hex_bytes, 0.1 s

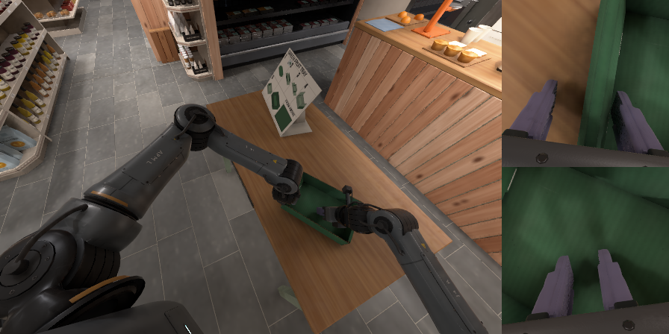R 304 685 223, -11 90 41, 99 10 4, 30. L 161 682 296, 25 90 35, 82 -1 -57, 61. Base. Camera 706, 0 84 54, 100 0 0

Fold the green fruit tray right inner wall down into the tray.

800800800800800800AEC8008008008008008005BC800800800
